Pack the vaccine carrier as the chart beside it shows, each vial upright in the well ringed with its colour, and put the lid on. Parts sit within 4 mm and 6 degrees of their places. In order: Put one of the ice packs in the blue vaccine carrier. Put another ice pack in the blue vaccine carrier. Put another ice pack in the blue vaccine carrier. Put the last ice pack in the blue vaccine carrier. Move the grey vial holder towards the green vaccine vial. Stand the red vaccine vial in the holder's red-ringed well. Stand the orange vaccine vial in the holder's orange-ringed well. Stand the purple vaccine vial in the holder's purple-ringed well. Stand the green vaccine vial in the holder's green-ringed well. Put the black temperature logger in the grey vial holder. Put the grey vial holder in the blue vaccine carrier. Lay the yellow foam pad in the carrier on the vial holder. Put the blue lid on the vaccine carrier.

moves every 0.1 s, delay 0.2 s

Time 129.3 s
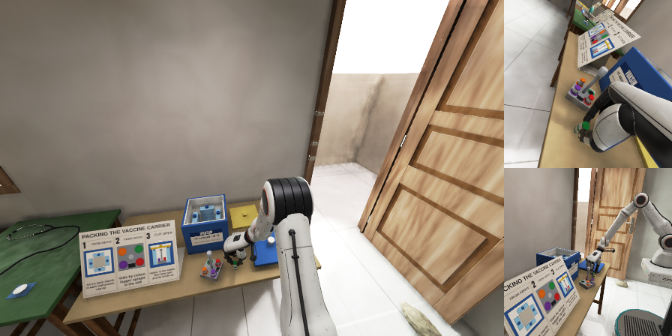C528 R480712383500600500403500523005t521546676i522582678m509562598r486557587l470557578e522563323

R500480499
R496470500500499500500m500500496r500501496l500501497
R491463501500497500500m500500496l500501497
R484459502500496500500
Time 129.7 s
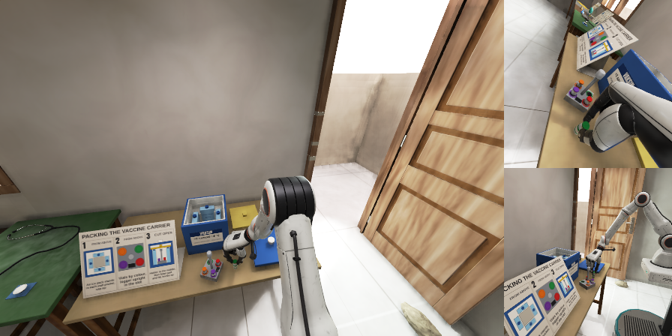C528 R479704383500600500403500523005t521546676i522582678m509562594r486558583l469558575e523558318

R479457503500494500500m500501497r499502498l500501498
R474458503499493500500
R472459503499493500500
R470460504499492500500
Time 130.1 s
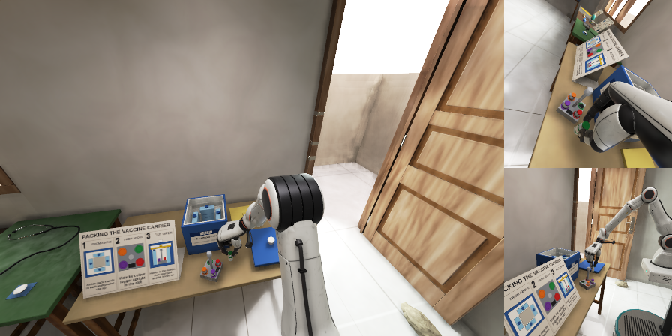C528 R471686385500600501401500515005t521546676i522582678m510563590r486560580l469559572e521553310

R470460504500492501500
R468462504500491501500
R467469504499489500500
R470492504499487500500
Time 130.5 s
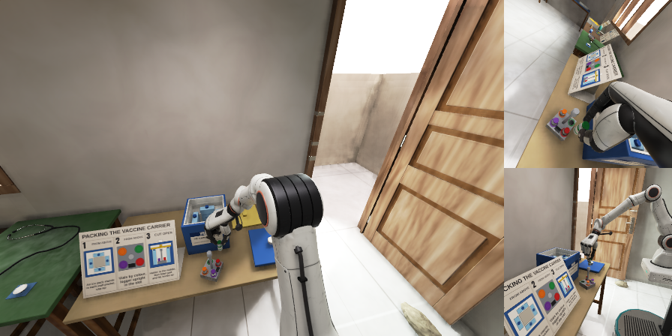C528 R457669386500600501400500502005t521546676i522582678m510564590r486560580l469560572e517552306

R476518503500486501500
R486537501500488501500
R496546500500491501500
R501549499500493501500
